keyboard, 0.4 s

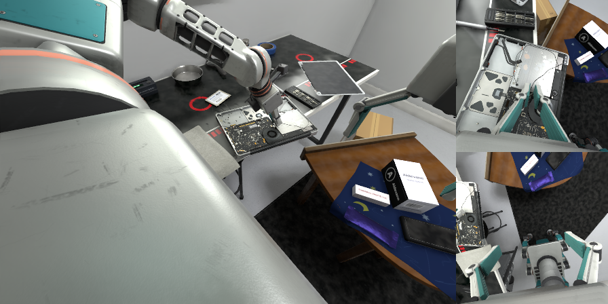R 275 259 192, 0 100 0, 61 0 -80, 144. L 175 467 528, 45 87 22, 44 0 -90, 11. Camera 513, 0 78 63, 100 0 0

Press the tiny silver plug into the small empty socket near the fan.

L> a3 s3 i3 e2 l7
